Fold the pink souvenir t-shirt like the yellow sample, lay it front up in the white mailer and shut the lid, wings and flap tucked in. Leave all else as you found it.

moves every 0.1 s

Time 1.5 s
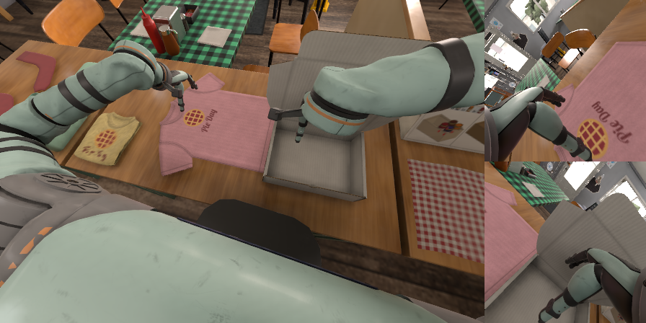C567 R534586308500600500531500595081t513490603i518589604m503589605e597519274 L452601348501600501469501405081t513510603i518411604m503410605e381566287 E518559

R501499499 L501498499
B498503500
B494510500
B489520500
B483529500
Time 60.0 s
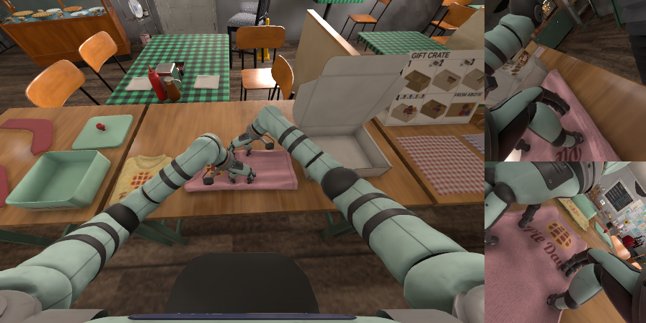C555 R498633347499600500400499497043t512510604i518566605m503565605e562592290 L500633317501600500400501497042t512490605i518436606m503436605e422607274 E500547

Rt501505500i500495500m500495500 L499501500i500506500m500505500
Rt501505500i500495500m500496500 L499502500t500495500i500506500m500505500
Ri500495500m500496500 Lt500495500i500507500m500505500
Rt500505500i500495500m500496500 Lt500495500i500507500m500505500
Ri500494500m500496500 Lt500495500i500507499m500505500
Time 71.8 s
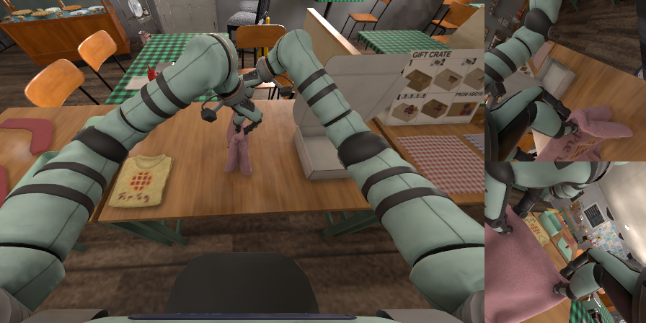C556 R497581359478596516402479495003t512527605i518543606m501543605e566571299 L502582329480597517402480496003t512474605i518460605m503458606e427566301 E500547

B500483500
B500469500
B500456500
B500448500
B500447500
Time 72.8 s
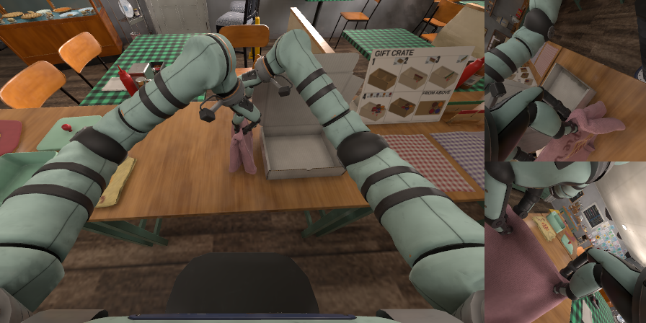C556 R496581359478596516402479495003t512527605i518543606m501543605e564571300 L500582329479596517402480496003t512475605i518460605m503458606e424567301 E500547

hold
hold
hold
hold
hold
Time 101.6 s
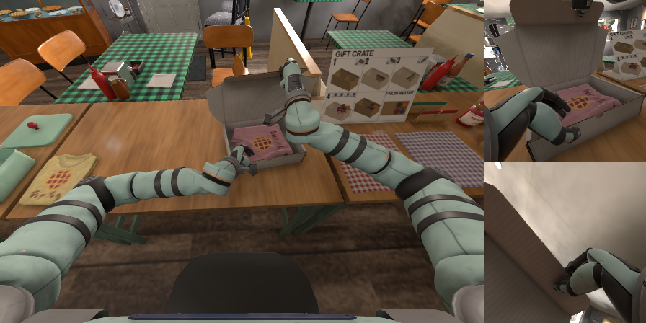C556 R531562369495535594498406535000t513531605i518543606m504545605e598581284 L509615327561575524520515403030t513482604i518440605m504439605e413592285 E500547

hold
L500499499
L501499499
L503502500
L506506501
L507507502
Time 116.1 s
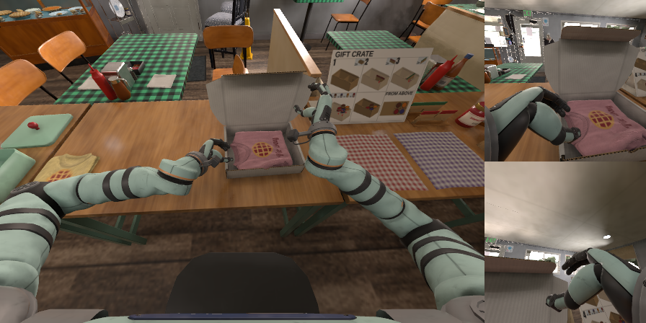C556 R546570350469530590557430543050t513508604i518571605m504570606e604600261 L488603326569566529532509406032t513483604i517438605m503438605e393584277 E500547

R513498497490500514500 L487491506500494497500e494497496
R513499498490499514500 L487490506500495497500e496505492
R513499498491499514500 L488490505500495497500e497507492
R513499497491500514500 L489491505500494497500e498506494
R513499498491500513500 L489491506499494497500e500509493
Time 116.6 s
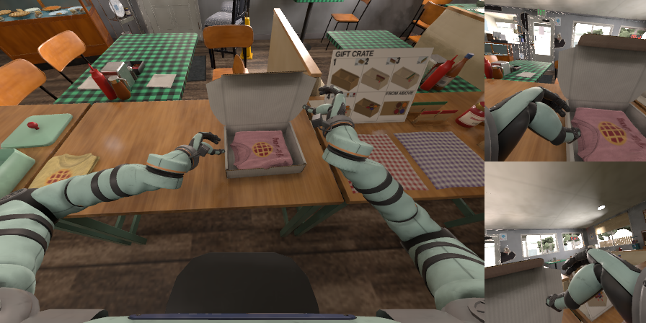C556 R553571349458536583572457555050t513508604i518571605m504570606e605602258 L481598330569563536542506409032t513483604i517438605m503438605e390585273 E500547

R513500499491500513500 L488491507500494497500e500509493
R512500499491500514500e503498499 L489492506500494497500
R512500499491500514500 L489491507500494497500e499503497
R512500499490499513500 L489490507500495497500e502508495
R512499499490499513500 L490491507499495497500e503509495
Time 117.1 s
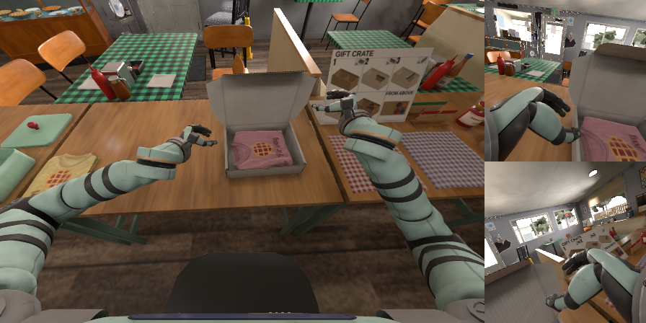C556 R560572348447538576579488561050t513508604i518571605m504570606e606601257 L475593334569559542551502414032t513483604i517438605m503438605e390588270 E500547

R511499500493497510500 L490490508500497497500
R511499501496493503500 L489489509501501498500
R511499503498489499500 L488489511501503498500
R512499504498488498500 L489488512501504498500
R512499506498488498500 L489487514501505499500
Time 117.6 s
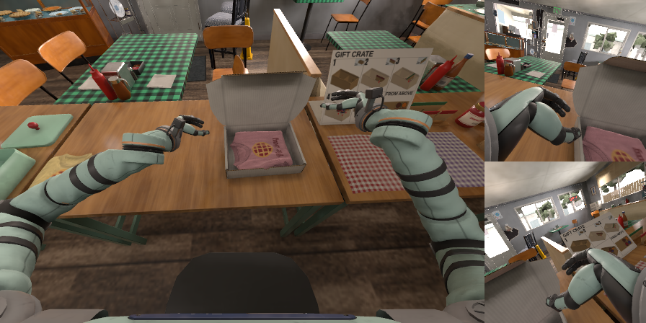C556 R565573350434540564569499572050t513508604i518571605m504570606e615594253 L469588340572556541550500413032t513483604i517438605m503438605e386584269 E500547

R513499509499488498500 L488487516501505499500
R513499510499488497500 L488487517501505498500
R511499511499488497500 L488487518501505498500
R510499512499488498500 L489488518501505499500
R511499512499489498500 L490488518501504499500
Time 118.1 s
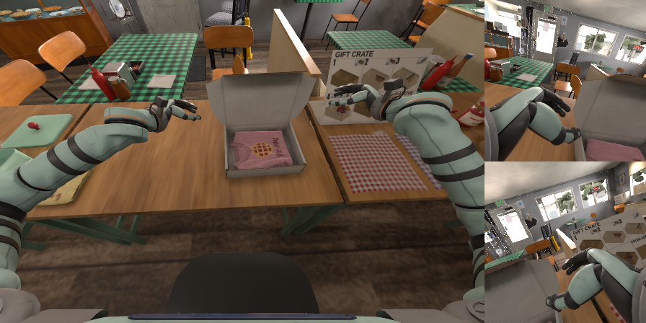C556 R571573356423545546550498586050t513508604i518571605m504570606e622582253 L463582350577553535541500409032t513483604i517438605m503438605e382575270 E500547

R510499513499489498500 L491489518501504498500
R508500514498488498500 L492489517501505498500
R506500514498488497500 L494491516501505498500
R504499513499489497500 L495492515501504498500
R501499512500490498500 L497493514501504499500
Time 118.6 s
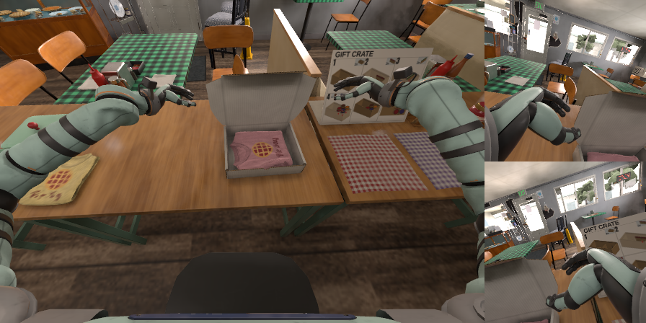C556 R576574363417549527530499595050t513508604i518571605m504570606e621576260 L460577360582550528533500405032t513483604i517438605m503438605e382569272 E500547

R499499512500493499500 L500495514500503500500
R499499514500495500500 L502495514500503500500
R498499515500496500500 L503495514501503500500
R495499516500496500500 L505496514501502500500
R494499516500496500500 L506497513500502500500e510495513
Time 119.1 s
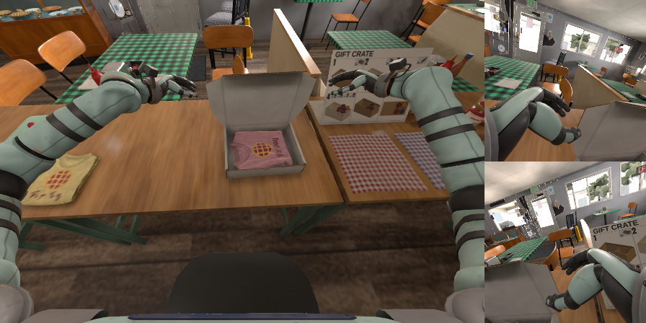C556 R575574371415549517519500598050t513508604i518571605m504570606e614576271 L461576369583550523527501404032t513483604i517438605m503438605e386567278 E500547

R493500517500496499500 L507497512500503500500
R492500517501496499500 L508497511500503500500
R493499513501497500500 L507497508
L504498503
R499498499
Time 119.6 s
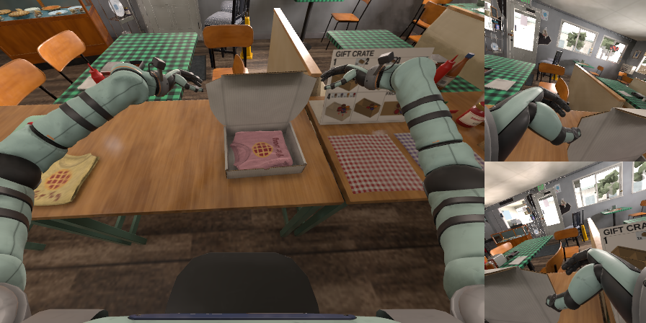C556 R572575379414550511512499599050t513508604i518571605m504570606e607574279 L465575374584550520523500403032t513483604i517438605m503438605e390565283 E500547

hold
hold
hold
hold
R499498499 L499499499
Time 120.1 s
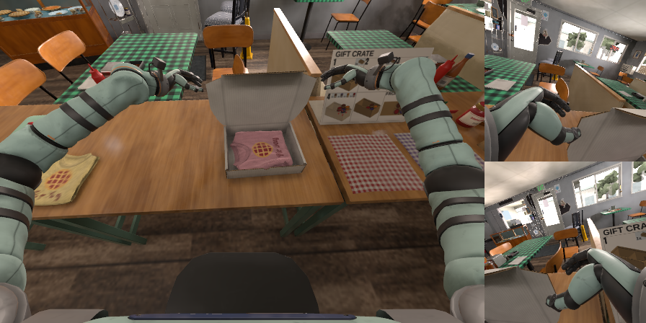C556 R571575379414550511513499599050t513508604i518571605m504570606e607574279 L465575374584550520523500403032t513483604i517438605m503438605e390565283 E500547

R499498499
hold
hold
R496500499t500506500i500495500m500495499 L503501499t500502500i500498500m500498500
R492502499 L506503499
R490503500500499500500i500495500m500495500 L507504499
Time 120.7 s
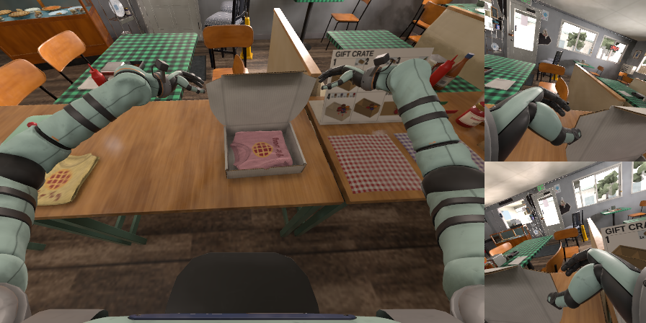C556 R569576379414550511513499599041t513512604i518566605m504566605e607575280 L467576374584550520523500403035t513484604i517437605m503437605e391566283 E500547

R490503500t500501500i500499500m500499500 L508503499501499500500
R490503500t500505500i500497500m500499500 L507503499
R491504499500499500500t499500500i500499500 L507503498
R491503499t500504500i500496500m500498500 L508503498
R490503499t499500500i500499500m500499500 L508503498
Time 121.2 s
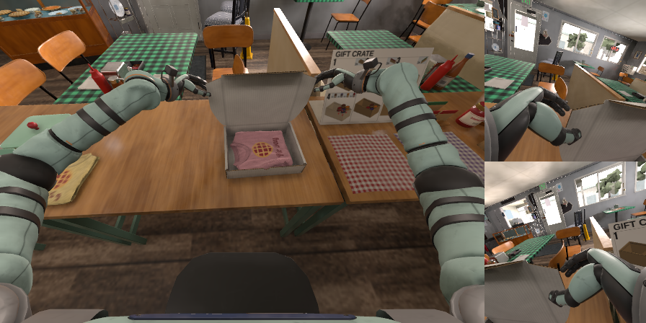C556 R564579380414550510511499599035t513515604i518563605m504564605e605576281 L471579374584550521524501403036t513485604i517436605m503436605e393569285 E500547

R490503499500499500500t500504500i500497500m500499500 L507504498500499500500
R491503499t500499500i500501500 L508504498
R491503500t500499500 L507504499501499500500
R491502500 L506503499
R494500499500499500500 L504501498
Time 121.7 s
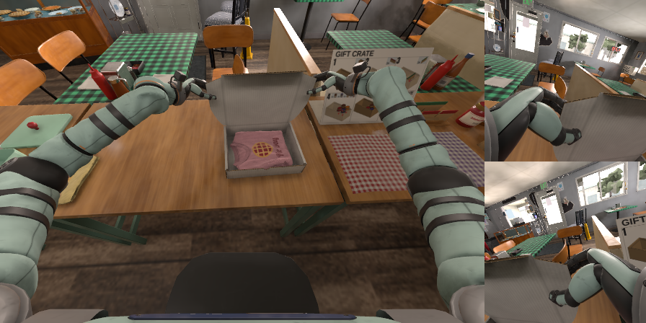C556 R559581380414550509510499600036t513515604i518563605m504564605e603578282 L475582374584550523525502403036t513485604i517436605m503436605e396572285 E500547

hold
R500498498500500500500
hold
R500499499
hold
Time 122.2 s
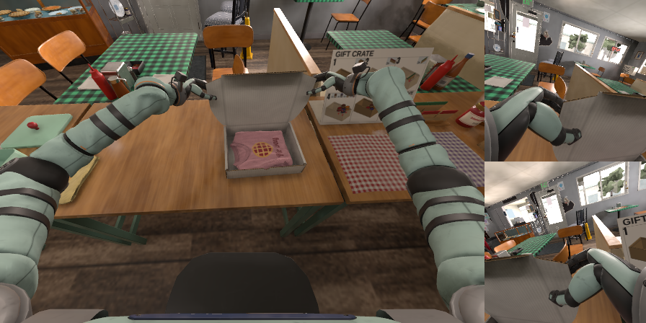C556 R559581380414550508509500600036t512515604i518564605m504564605e602578282 L475582374584550523525502403036t513485604i517436605m503436605e396572285 E500547

Rt500505500i500495500m500495500 Lt500495500i500505500m501505500
hold
Ri500495500 Lt500495500i500505500m500505500
Rt500504500i500495500m500495500 Lt500496500i500505500m500505500
Rt500504500i500495500 Lt500497500i500505500m500505500
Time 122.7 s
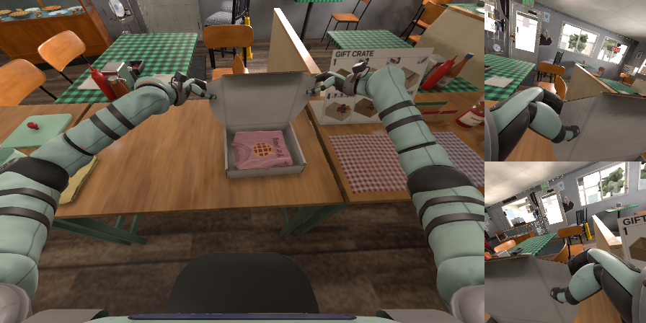C556 R559581380414550508509500600024t513521604i518557605m504557605e602578282 L475582374584550523525502403023t513479604i517443605m504443605e396572285 E500547

Rt500504500i500495500m500495500 Lt500497500i500505500m500505500
Rt500504500i500495500m500495500 Lt500496500i500505500m500505500
Rt500504500i500495500m500495500 Li500505500m500505500
Rt500504500i500495500m500495500 Lt500496500i500505500m500505500
Rt500504500i500495500m500495500 Lt500496500i500505500m500505500
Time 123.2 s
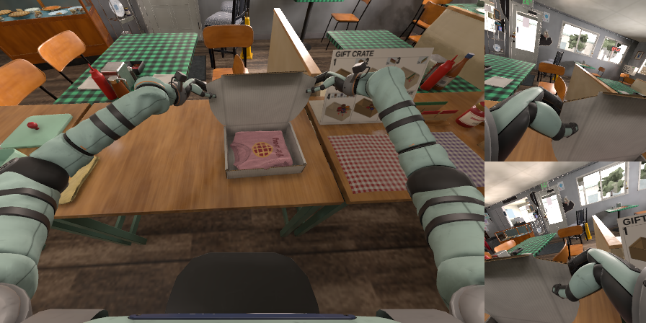C556 R559581380414550508509500600010t513526604i518549605m504550605e602578282 L475582374584550523525502403011t513474604i517451605m504451605e396572285 E500547

Rt500505500i500494500m500495500 Lt500496500i500505500m500505500
Rt500505500i500494500m500495500 Lt500496500i500506500m500505500
Rt500505500i500495500 Lt500496500i500505500m500505500
Rt500505500m500501500 Lt500496500
Rt500502499i500497499m500499499 Lt500498499i500503499m500501499
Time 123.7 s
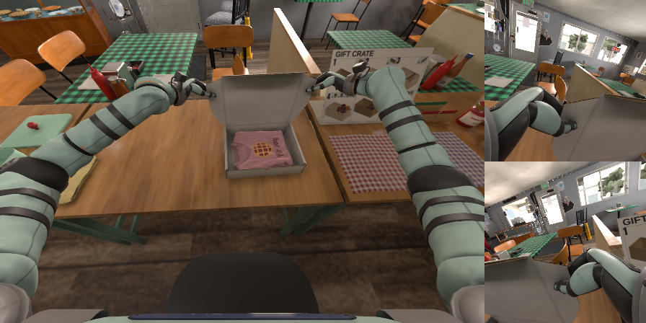C556 R559581380414550508509500600001t513531605i518544606m504546606e602578282 L475582374584550523525502403001t513470605i517457606m503456606e396572285 E500547

Rt501507497i499494497m500496498 Lt500493497i500505497m500502498
Rt501512495i499491496m500495498 Lt501488495i500508496m500504497
Rt502515494m500496498 Lt501487495
Li499507497
Rt502514495
Rm500498499 Lm501504498
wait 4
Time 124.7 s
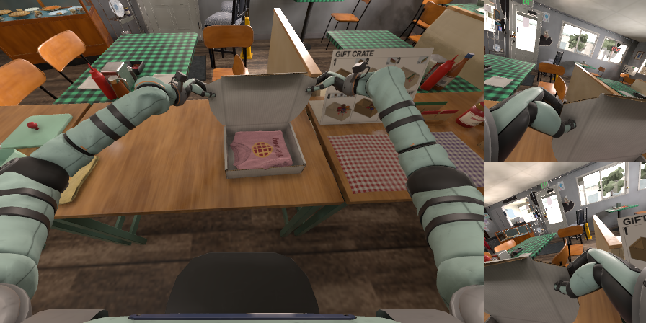C556 R559581380414550508509500600000t513531604i518541605m503543604e602578282 L475582374584550523525502403000t513468604i518458605m504456605e396572285 E500547

hold
R500497498
hold
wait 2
R499499498500507500500 L500498497500493500500
R499500496500514500500 L501498495499487500500
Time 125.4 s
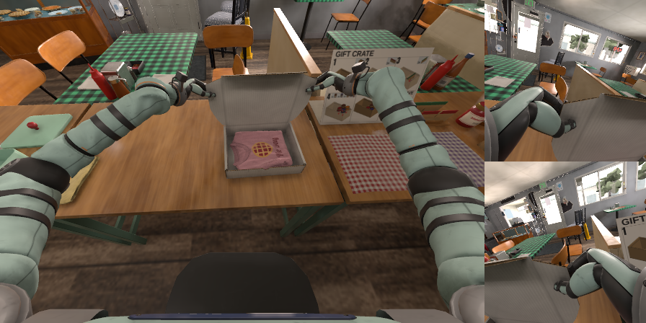C556 R559581380414550512514500599000t513531604i518541605m503544604e604578280 L475582373583550526529501404000t513468604i518458605m504456605e397573285 E500547

R499500494501516500500 L502497494500484499500
R498500494501516500500 L503497494500484500500t503489496m500505497
R498500495501514500500 L503498495500485500500
R498499495501513500500 L503499495500487499500
R497499495500512500500 L503499495500488499500
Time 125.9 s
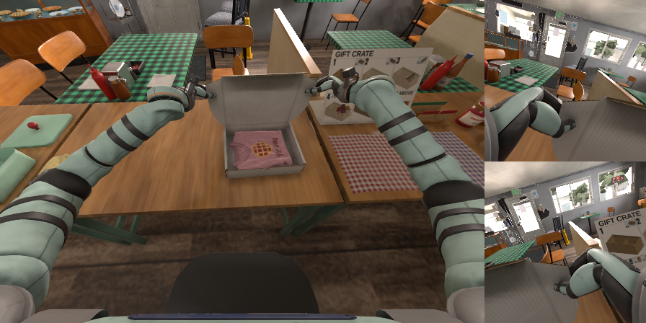C556 R559581379421550536541499591000t512530604i518541605m503544605e609580274 L475581372572550548555501416000t512468603i518458605m504454605e402582285 E500547

R497500495500512500500 L503498495500488500500m500508496
R497500494500513500500 L504498494500487500500e516509504
R497500493500513500500 L504499494500487500500
R496499494501512500500 L504498494501489500500
R495499494501511500500 L505498494501489500500e523516502
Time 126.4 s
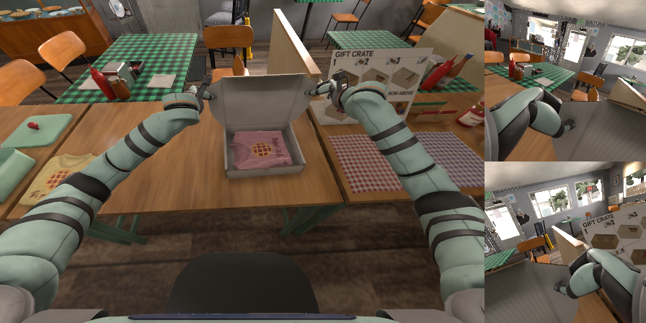C556 R559582376431549553560499580000t512531604i518541605m503544605e607587272 L476581370560549563572501431000t512468603i518458605m504454606e410588286 E500547

R494499494500511500500 L506499493500489500500e530521500
R494499494500511500500 L507499493500489500500t505490497e534522497
R494499493500511500500 L507498494500489500500e536520496
R493499493500511500500t503514495m500496499 L508499494500489499500e536517496
R492499494500509500500 L509500494500491499500e532513497
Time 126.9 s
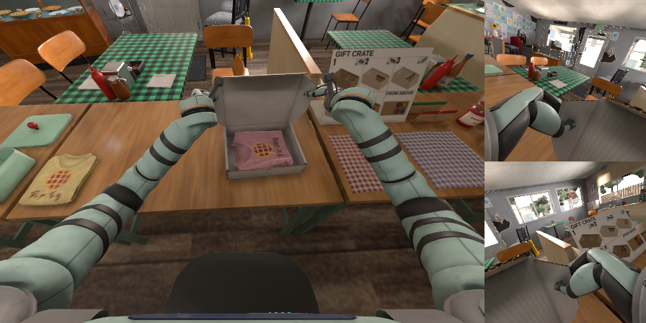C556 R558581373443549566575499566000t512532604i518542605m503545605e601593273 L477581367546549574585501447000t512467603i518457605m504454606e427599284 E500547

R492498495500508499500 L508500495500492500500e528508498
R492499495500508499500 L508499496500492500500
R491499495500508500500 L509498496500492500500
R490499495500507500500 L509498495500492500500
R490499495500506500500 L509498496500493500500t506491497i499509496m500510495
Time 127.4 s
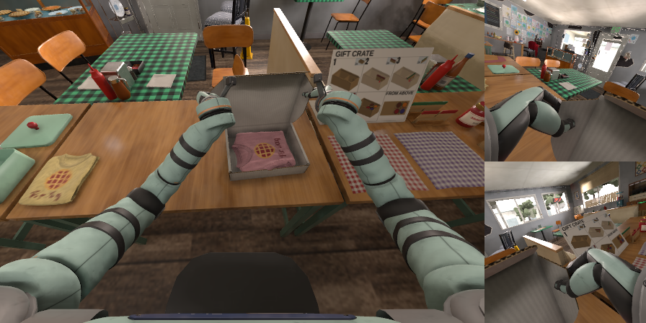C556 R555581371454549574584499554000t513533604i518544606m503544605e593597274 L480581365534550580592501461000t512466603i518457605m504454606e439602283 E500547

R493499496500504500500 L507498497500496500500
R495499498
hold
hold
R495499498499500500500 L505499497500497499500
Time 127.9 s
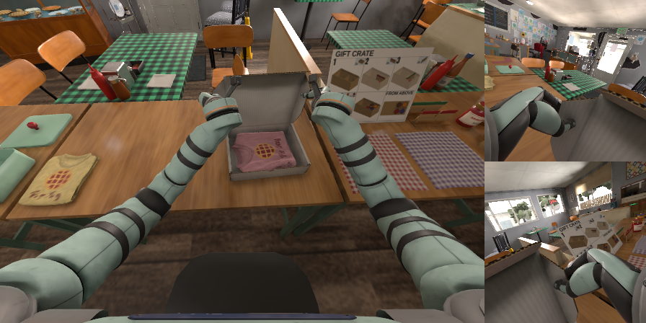C556 R554581371457549576587499550000t514533604i518544606m503543605e591599275 L481581365530550581593501464000t513467603i517457605m504454606e442602283 E500547

L508500495500493499500
R495500497499500500500 L510500495500492499500
R494500497499501500500 L510499495500492500500
R494500498499501500500 L510498496500492500500
R494500498498501500500t499512495i499489495 L509499497500493499500t503491497i499510496m500506497
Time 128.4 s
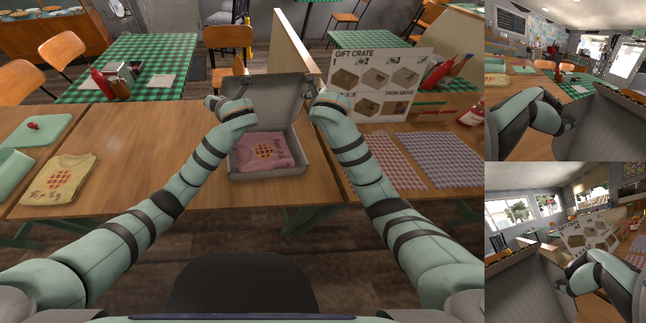C556 R553581370459549577588499547000t514533604i518544606m503543605e588599275 L484581363518550585598501479000t515467604i517456605m504457604e452602281 E500547

R494500498499502500500 L508499498500494499500e512493503
R494499499499503500500 L507498499500495500500e509492505
R494499499499503500500 L507498500500496500500e511494502
R493499499500503500500 L508499500500497499500e514496500
R494499499500504500500 L508499499500496499500e516497498
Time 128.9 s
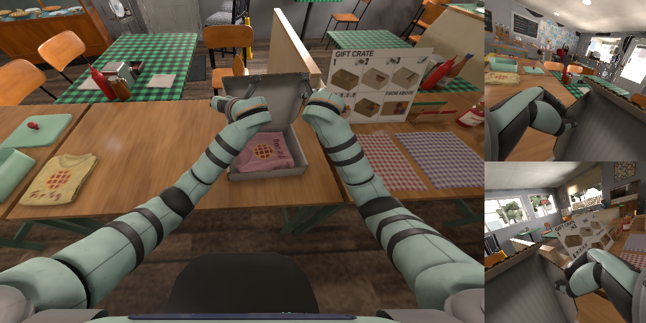C556 R552581370464550579591500541000t514532604i518544606m503543605e584601277 L487582363509550586599501489000t516468604i517455606m503457604e459599282 E500547

R494500499499504500500 L508498498500496500500t500491497i500511496e517496497
R493500499499504500500 L508498499500497500500e516496497
R493500499500503499500 L508498499500497499500e515496497
Lt498492497e510497498
hold
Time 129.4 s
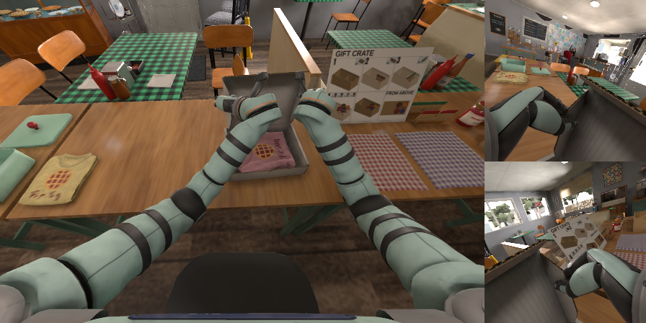C556 R551581370471550582594499534000t514532604i518544606m503543605e580601278 L489581363502550587600501498000t516467604i517453607m503455605e467598280 E500547

R495500499499499500500
hold
Lt497493497i500514495
hold
Re483509497
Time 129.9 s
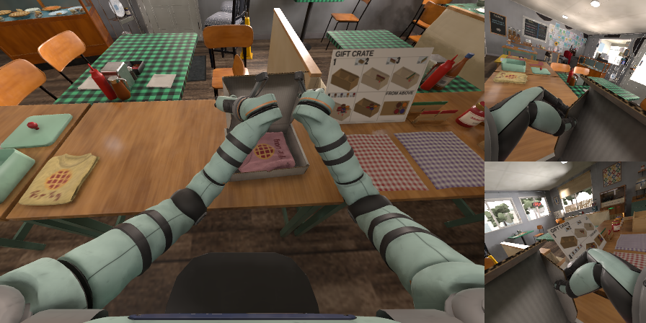C556 R551581370471550582594499534000t514532604i518544606m503543605e579601278 L489581363502550587600501498000t516467604i519453607m503455605e467598280 E500547

R495499499e465517493
Rt498512495e457517491 Lt496493497
Re455514491
R495500499e453510491
Re457505492
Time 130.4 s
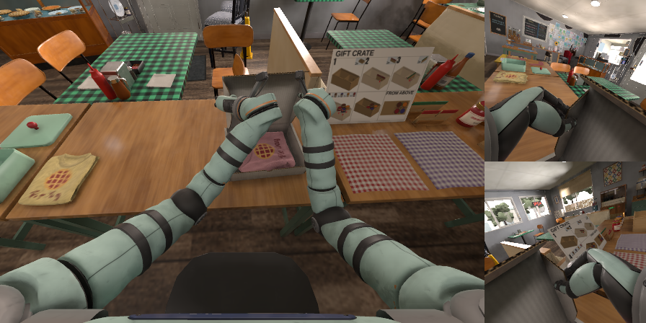C556 R551581370471550581594500534000t514532604i518544606m503543605e558609273 L489581363502550587600500498000t515467603i519453607m503456605e467598279 E500547

R493500499499502500500 L503498499500503500500
R491499499499505500500 L503498499500504500500e493499504
R490499499499505499500e495496504 L503499499499505499500e491499505
R490499500499505500500e499496505 L502499500499505499500t495493498i498515494e492499504
R491499500499505500500e497495505 L503498500499505500500e493499504
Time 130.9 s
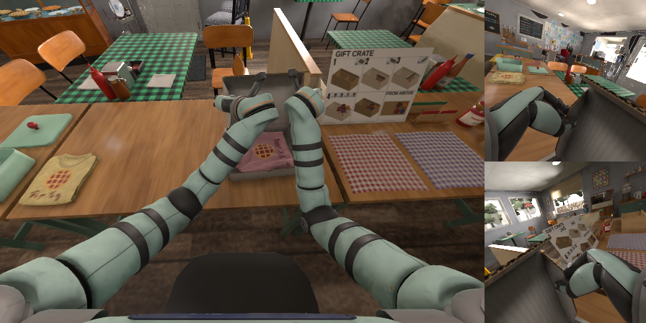C556 R550581370480551584597500523000t514532604i518545606m503543605e550608273 L489582363506551586600500493002t515468604i520452607m503456605e464598281 E500547

R490499499499505500500e494495504 L503498499500505500500e493499504
R490499499499505500500e489495503 L503498499500505499500e494500503
R490499500499504500500t497511496i498487495m501497498e486495503 L503498499499505499500e496500502
R492499500499502500500 Le497499502
hold
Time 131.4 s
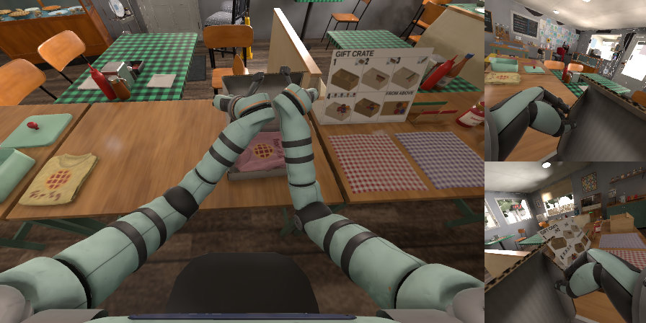C556 R548581370489552585599500514000t513533604i516547607m504545605e545606275 L489581363510552585599500489003t513469604i520451607m503456605e462599282 E500547

hold
hold
R498500499500492500500t498506498i500489496m500496498e513503500 L502499499501505500500t499494498i497512496m501504498
R501500499500486500500t500502499i500497499m500499499e528506499 L499499500501508500500t500498499i499504499m500501499e483502504
R502500498500483501500t500499500i500501500m500501500e535505500 L498498500501509499500t500501500i500499500m500499500e480502505
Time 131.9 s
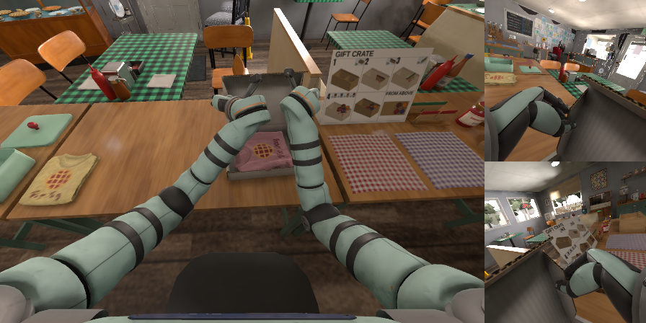C556 R549581370478551583597499526002t513533604i516549607m504546606e551608275 L488581363515551585598500483004t513469604i520450607m503455605e458599282 E500547

R504500498499483501500t500498500m500501500e538503499 L497498500500509499500t500502500i501499500m500499500
R505500499499483500500t500498500i500500499m500501500e538501499 L496499499500509500500t500503500i501499499m500498500
R505500500500484500500t500497500i499500499m500502499e533500498 L494499499501509500500t500503500i500499499m500498500
R505499500500486501500t500493501i499506499m500507500e526499498 L493498499501509500500t500506500i500492499m500492499
R506498500500488501500t500487501i500514499m500510499 L492498499500510500500t500512501i500489498m500487500
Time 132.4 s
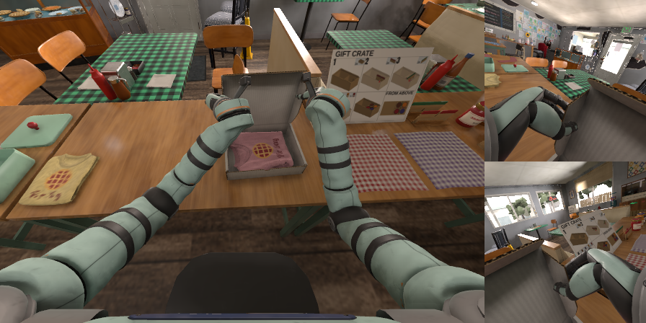C556 R551582370455551573586501552013t513528604i516555607m504552605e569609273 L485581363529550581594500467016t513474604i521444607m503448605e447601283 E500547

R506498501500489500500t500483501i501517497m500516499 L492498499500511500500t500516501i498484497m500481499
R507498501500490500500t500482500i502516498m500521498 L492498499500511500500t500517500i497487498m501478498
R507498501500490500500t500488500i502508499m500516499 L492498499500510500500t500510500i498493500m501488500
R508498501500490500500t500494500i501502501m500505501 L492498499500510500500i499498501m500497501
R508497500500491500500m500498501 L492497499500509499500m500503501
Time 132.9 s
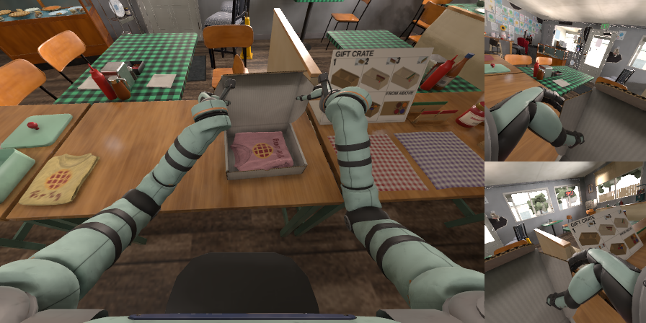C556 R555582371442552563574501567050t513509605i518571605m504572605e579607272 L482581363544551574586500448050t513491605i518430605m503428605e435602282 E500547

R507497498500493501500 L492496498500507499500
R507496497500494501500i500499500 L491496496500505500500
R508495496500495500500 L491496494500505500500
R508494495500495500500 L491495493500505500500
R509492495500495500500 L491493492500505500500
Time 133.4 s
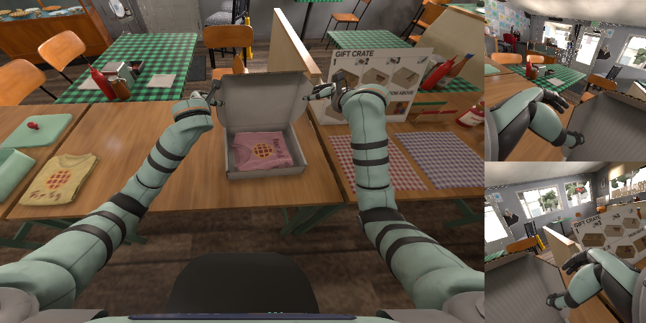C556 R559580369435551556566501575049t513509605i518570605m504570605e586605271 L477579361552551569580500440049t513491605i518430605m503430605e427602281 E500547

R509491494500494500500 L491492492500506500500
R509491493500494500500 L492492492500506500500
R510491492501495500500e516494497 L491492491500505500500
R509491492500495500500 L492492490500505500500
R506494494500497500500 L495494493
